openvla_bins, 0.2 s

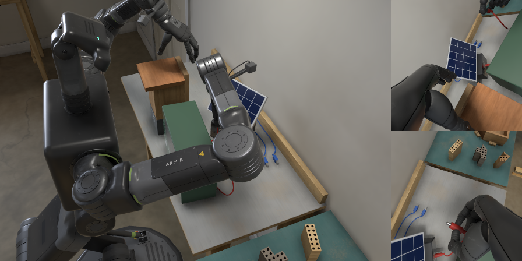R 123 -31 1155, 21 21 95, 24 94 -26, 1, tips 18 34 106, 18 57 108, 7 44 67, -10 42 60, -22 40 54. L -65 -256 1273, -7 66 75, -97 -21 9, 96, tips 15 12 123, 21 -106 124, 4 -106 125, -13 -107 122, -28 -104 102. Base. Camera 1049, 0 -71 -71

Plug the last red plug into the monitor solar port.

122 123 128 131 128 128 0 128 128 128 128 128 128 128 128 128 128 128 128 128 128 128 126 129 128 129 129 131 255 128 128 128 128 128 128 128 128 128 128 128 128 128 128 128 128 128 128
